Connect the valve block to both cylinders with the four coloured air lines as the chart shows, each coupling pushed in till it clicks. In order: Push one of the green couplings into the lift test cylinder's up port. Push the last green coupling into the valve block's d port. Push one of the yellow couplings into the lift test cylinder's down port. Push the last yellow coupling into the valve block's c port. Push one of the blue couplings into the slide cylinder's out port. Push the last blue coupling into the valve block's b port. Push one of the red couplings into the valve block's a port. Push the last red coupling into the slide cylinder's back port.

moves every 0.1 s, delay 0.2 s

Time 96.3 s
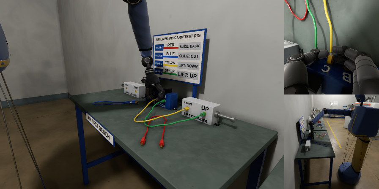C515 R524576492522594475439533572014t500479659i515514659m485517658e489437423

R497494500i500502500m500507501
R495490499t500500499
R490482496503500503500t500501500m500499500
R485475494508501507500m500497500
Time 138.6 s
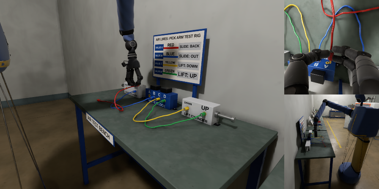C515 R492559505510599486438517577004t500484659i515510661m485512661e483408430

R514516507e507541495
R511508509e504532498
R507503508e501521503
R504500505
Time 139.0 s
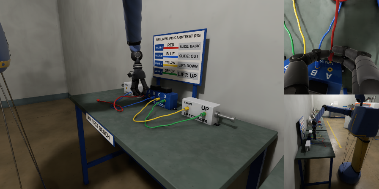C515 R500571505510599487437517576004t500484659i515510661m485512661e487426427

R501499502
R500498501
hold
hold
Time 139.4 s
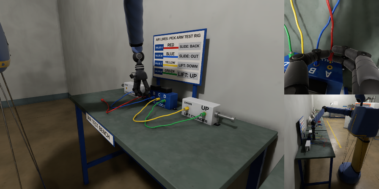C515 R502572507510599487437517576004t500484659i515510661m485512661e487428427

hold
hold
R499498500
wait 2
R502499502
R504499503
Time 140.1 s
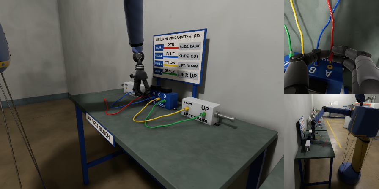C515 R502572507511599487437517576004t500484659i515510661m485512661e487428427

R505499504
R505499505
R504500505
R503501504
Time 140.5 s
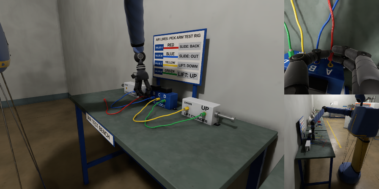C515 R505572509510599487437517576004t500484659i515510661m485512661e487428429

R502501503
R502500503
R502499502
R501499501
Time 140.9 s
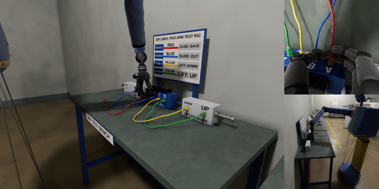C515 R506573511510599487437517576004t500484659i515510661m485512661e486429431

R500498501500501499500t500521486i500483489
hold
hold
R502498501500499500500
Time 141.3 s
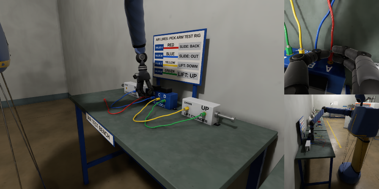C515 R507573511511599487438517577004t500485660i515510661m485512662e486430431

R504498503
R505498504500498500500
R505499504
R505498504
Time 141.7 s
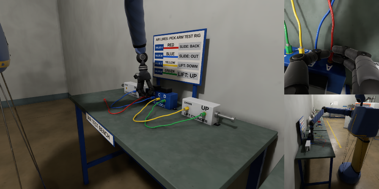C515 R508573512511599487436517575004t500485660i515510661m485512662e486430432

R506498505
R506499505
R505498504
R504498504
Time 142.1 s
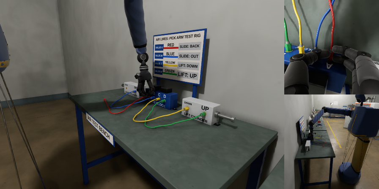C515 R509573512511599487436517575004t500485659i515510661m485513662e485431433

hold
hold
R501499502t500518488i500485490m500483490
R499499500t500507494i500497495m500495495
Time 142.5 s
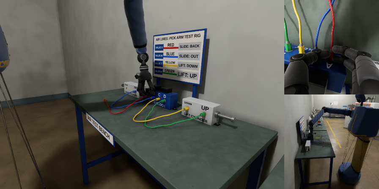C515 R509573512511599487436517575004t500485660i515510661m485512662e485431433

Rt500494499i500510498m500508497
Rt500489500i500514499m500513499
Rt500487501i500515501m500513500
R498496501t500492500i500508501m500512501
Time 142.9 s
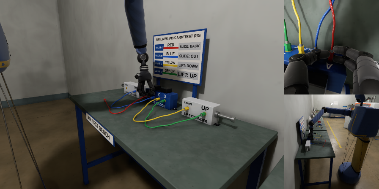C515 R509574512511599487436517575020t500477659i515521659m485520659e486430432

R497493500t500498500
R495489499m500505501
R491481495502500502500m500500501e503490489
R485474492504498504500m500497500e506483476
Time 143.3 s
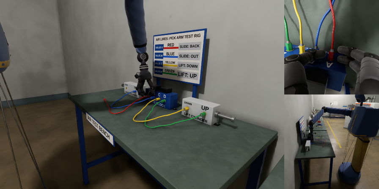C515 R508571512511599488436516575032t500473659i515526660m485530660e486429432

R475473492506494505500m500496500
R463479494506488505500
R452489502504479504500m500498500
R444499510502472503500e498495506
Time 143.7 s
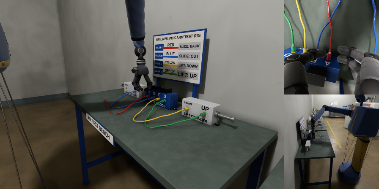C515 R495561509505600497425506566030t500473659i515526660m485526660e489421419

R440504514501468503500e495497518
R439505513500467502500e494497521
R440507512500467502500e493498524
R440507512500467502500
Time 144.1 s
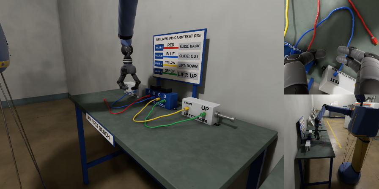C515 R469563515503600500403503522030t500473659i515526660m485525660e487418425

R440506512500467502500
R442506511500468502500
R450509510500473502500e490505528
R461514508500479501500e491508525
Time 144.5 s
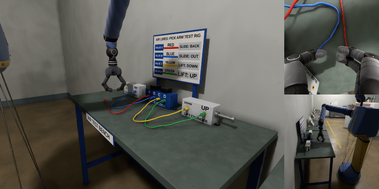C515 R447566519501600501402501478030t500473659i515526660m485525660e482418438

R476519504500488501500
R490522502500495501500e502526503
R497518500e504529497
R498512500e504523495
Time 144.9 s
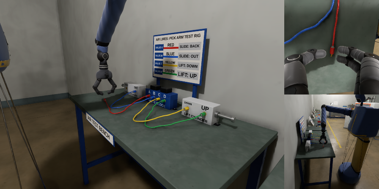C515 R435576521500600500409500458030t500473659i515526660m485525660e480424446

R498505500e503512496
Re502505497
hold
hold
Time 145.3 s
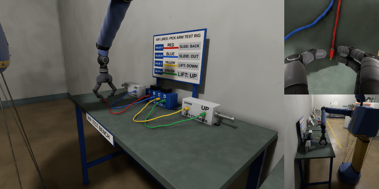C515 R435578521499600501409500458030t500473659i515526660m485525660e481429445

R498501501500499500500
R497504501500498500500
R497508501500497500500
R497510500500497500500
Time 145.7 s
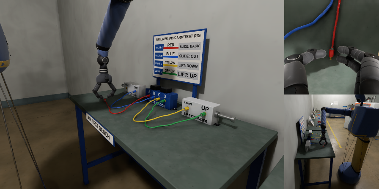C515 R435580522499600501410500456030t500473659i515526660m485525660e480431445

R497509500
R497506500
hold
hold
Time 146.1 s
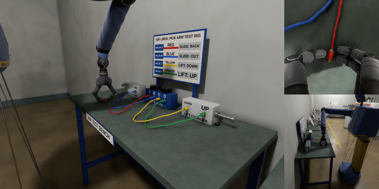C515 R434584522499600500411499454030t500473659i515526660m485525660e480434446

hold
R499499500t500505500i500495500m500495500
R500500500
Ri500495500m500495500
Rt500503500i500495500m500495500
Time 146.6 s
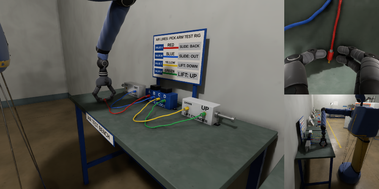C515 R434584522499600501411499454025t500476659i515523660m485523660e480434446

Rt500503500i500495500m500495500
Rt500503500i500495500m500495500
Rt500504500i500495500m500495500
Rt500504500i500495500m500495500
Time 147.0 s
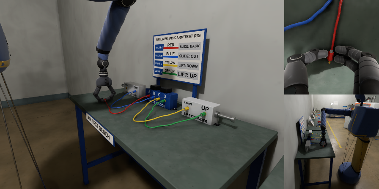C515 R434584522499600501411499454013t500480659i515517660m485516660e480434446

Rt500504500i500495500m500495500
Rt500499500i500495500m500499500
Rt500499499i500495500
Ri500494499
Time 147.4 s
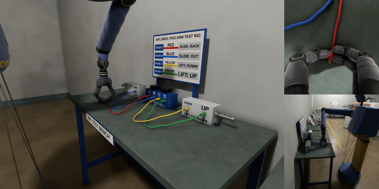C515 R434584522499600501411499454006t500483660i515512661m485513661e480434446

Ri500494499
Rt500505498i500497498m500496498
Rt500513494i500492495m500491495
R499500499t500519489i500486491m500485492
